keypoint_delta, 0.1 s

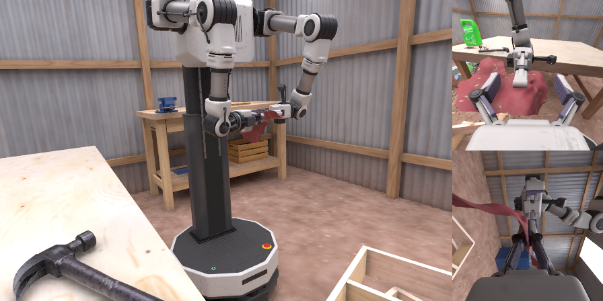R 130 105 990, 76 0 65, 0 -100 0, 2. L 122 93 1000, -76 -1 -65, -65 0 76, 96. Camera 1035, -1 22 98, 100 6 0

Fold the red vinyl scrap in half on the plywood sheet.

R500500500500504500500495500 L504525500498503503505503497
